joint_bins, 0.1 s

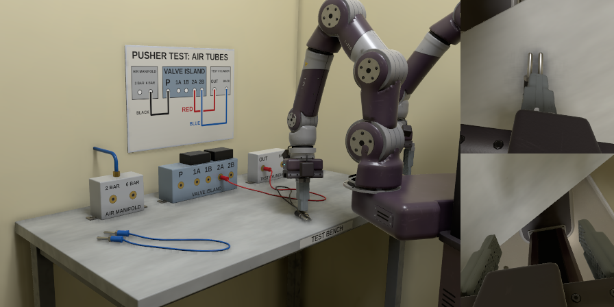R joints -40 10 9 126 0 35 40, 286 1 94, 0 0 -100, 0 -100 0, 94. L joints 30 -1 30 135 -15 24 159, 204 301 33, -17 2 -99, 9 100 1, 0. Torso joints 652. Base. Camera -932 766 393, 96 -23 -18, -23 -97 1

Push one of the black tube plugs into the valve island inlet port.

128 128 128 128 128 128 128 255 128 130 130 127 127 126 130 0 128 128 128 128
